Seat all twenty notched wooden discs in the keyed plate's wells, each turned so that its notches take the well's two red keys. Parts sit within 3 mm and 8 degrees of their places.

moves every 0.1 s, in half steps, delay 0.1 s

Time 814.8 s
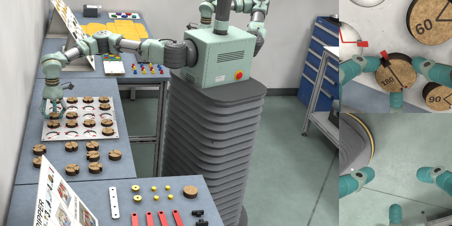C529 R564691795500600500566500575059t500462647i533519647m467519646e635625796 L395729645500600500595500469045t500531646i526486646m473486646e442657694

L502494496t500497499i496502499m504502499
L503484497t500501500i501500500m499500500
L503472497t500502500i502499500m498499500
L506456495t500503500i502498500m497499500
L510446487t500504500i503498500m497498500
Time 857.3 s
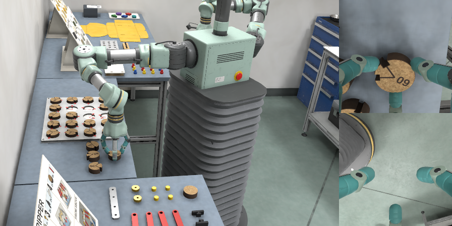C529 R564690795500600500566500575059t500462647i533519647m467519646e634626796 L471729579500600500580500560045t500529646i527485646m473485646e433656635

L497460508500502500500
L490454522
L472456545500506500500
L458464568500510500500
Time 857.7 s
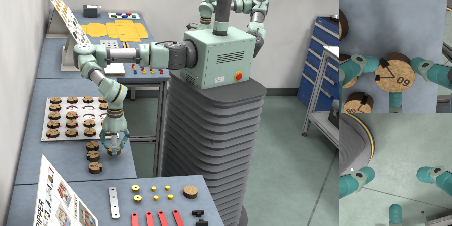C529 R564690795500600500566500575059t500462647i533519647m467519646e634626796 L469723582500600500581500559045t500529646i527485646m473485646e432654640

L444474585500512500500
L437482596501514502500
L435484597501514502500e509486634
L435486597501514502500
